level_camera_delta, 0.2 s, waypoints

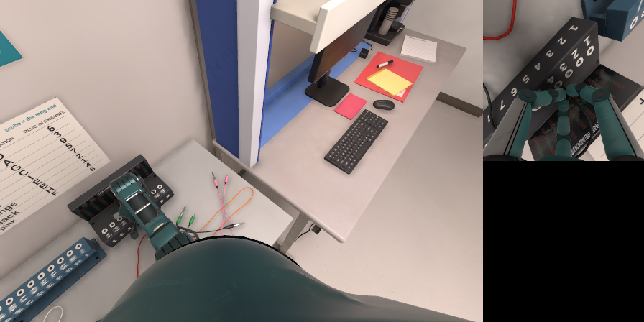R -420 779 311, -64 75 16, -70 -66 28, 4, tips 0 -4 146, 12 7 151, -11 7 151. Base. Camera 1728, 0 83 56, 100 0 0

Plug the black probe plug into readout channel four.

R501505499500500500496t500501500i485492491m515492491 B500500500
